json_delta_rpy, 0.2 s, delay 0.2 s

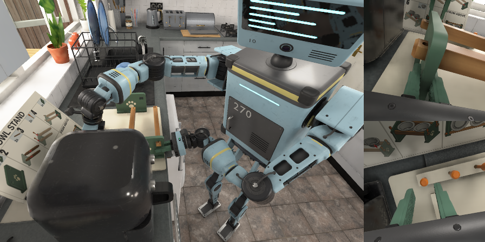R 658 -362 105, 21 -12 -97, -52 -86 -1, 34. L 432 -211 54, 85 -48 -21, -49 -87 -1, 14. Base. Camera 724 281 708, -50 -57 -65, -78 62 5

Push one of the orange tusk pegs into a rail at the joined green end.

{"right": {"position": {"x": 0.2, "y": -0.5, "z": 0.0}}, "left": {"grip": 0.00}}
